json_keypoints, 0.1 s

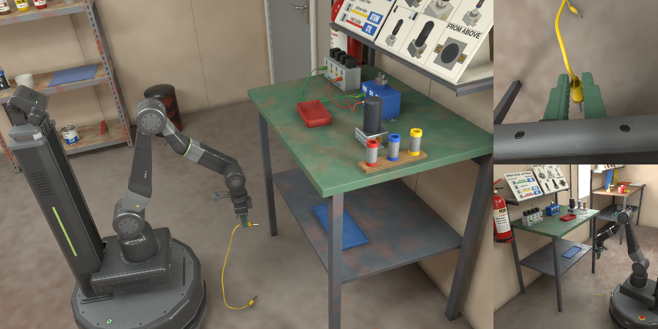R 497 -30 491, 6 0 -100, 4 100 1, 14. Base. Camera 478 -1280 1570, 4 84 -54, 99 -12 -11
{"arm": {"points": [490.1, -30.3, 610.6, 496.6, -46.6, 490.7, 497.8, -13.0, 490.9]}, "base": [0.0, 0.0, 0.000]}

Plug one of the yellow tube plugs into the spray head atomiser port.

{"arm": {"points": [482.3, -33.4, 653.8, 489.9, -42.9, 534.0, 489.4, -22.9, 534.1]}, "base": [-0.1, 0.0, 0.000]}
